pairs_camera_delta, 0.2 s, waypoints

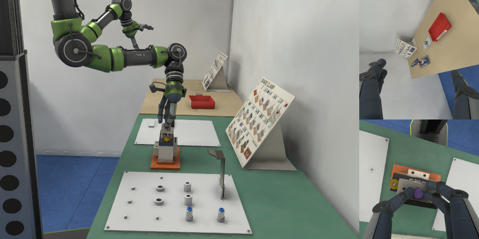R -50 9 1172, -24 92 31, -32 -38 87, 20, tips 0 -19 146, 12 23 147, -12 14 147. L -186 -424 1755, 53 31 79, -35 93 -13, 126, tips 0 75 145, 12 -74 147, -12 -74 147. Base. Camera 1282, 4 -96 -28

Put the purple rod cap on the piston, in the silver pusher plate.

R: position x=+0 y=+0 z=+0 grip=+5 thumb thumb_x=+0 thumb_y=-3 thumb_z=-1 index index_x=+0 index_y=+3 index_z=+0 middle middle_x=+0 middle_y=+2 middle_z=+0 | L: position x=+0 y=+0 z=+0 rotation rx=+0.1 ry=+0.0 rz=+0.0 | base forward=+0 left=+0 turn_left=+0.0
